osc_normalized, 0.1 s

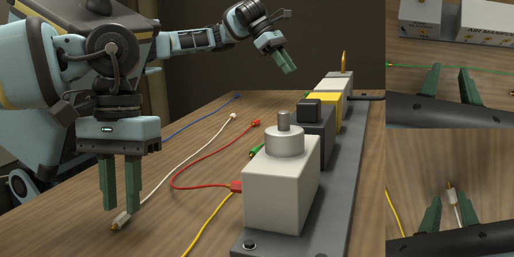R 485 -431 35, 1 -17 -98, -100 -7 0, 28. L 559 296 117, 57 -8 -82, -14 -99 0, 31. Base. Camera 804 -784 263, -46 84 -27, 89 45 -9

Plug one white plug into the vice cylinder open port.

[-0.006, 0.001, -0.033, 0.000, 0.000, 0.000, 0.48, 0.000, 0.000, 0.000, 0.000, 0.000, 0.000, 0.44, 0.000, 0.000, 0.000]
